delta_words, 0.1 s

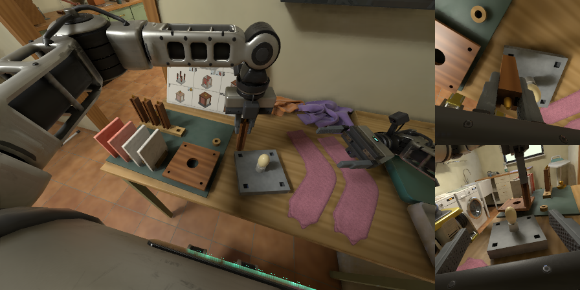R 326 327 253, -100 1 -4, -4 0 100, 110. L 75 305 298, 0 100 0, 100 0 -1, 23. Base. Head 14 52. Camera 469, 0 79 62, 100 0 0

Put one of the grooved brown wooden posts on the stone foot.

R right 0 L right 7 down 8 near 4 ccw 3 close 23 B500500500
